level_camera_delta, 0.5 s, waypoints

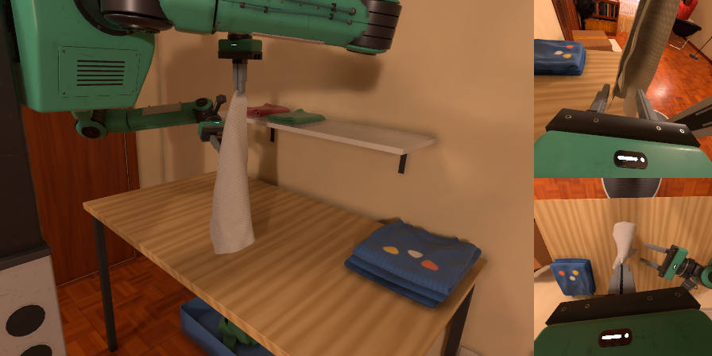R -70 75 979, 1 100 0, -83 1 56, 2. L -105 265 1061, 49 43 -76, -84 -1 -54, 48. Base. Camera 584, 1 32 95, 100 -4 0

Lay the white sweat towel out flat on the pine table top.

R500500500500500500498 L518514475500500500500 B500500500
